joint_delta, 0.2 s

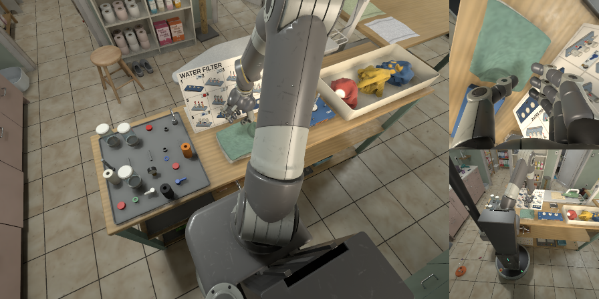R joints 35 35 12 115 -17 33 -54, 517 -198 131, 6 3 -100, 89 46 7, 23, tips 0 -24 176, 30 22 178, 0 22 178, -30 22 178. Torso joints 902. Base. Head -26 60. Camera 0 127 894, 45 -22 -87, -44 -90 0

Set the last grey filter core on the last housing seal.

R432488504524497491549499t500500500i500499500m500500500r500500500 B500500500
